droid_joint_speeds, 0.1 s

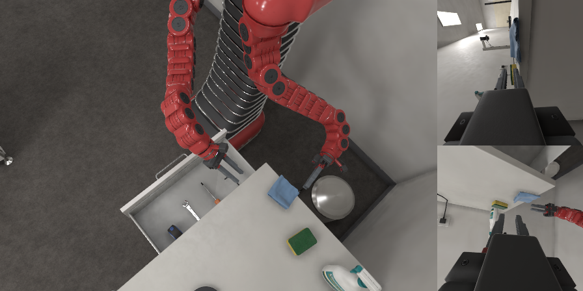R joints -30 21 -11 13 38 -29 122, 424 452 323, -28 77 -57, -93 -36 -3, 25. L joints 73 14 24 0 114 -39 149, 199 646 197, 98 18 1, 1 0 -100, 13. Torso joints 678. Camera 739 561 1395, -29 -21 -93, -75 66 9

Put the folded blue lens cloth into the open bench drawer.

[0.00, 0.00, 0.00, 0.00, 0.01, 0.00, -0.01, 0.69, 0.15, 0.03, -0.06, 0.00, -0.19, -0.01, -0.06, 0.83, 0.000]
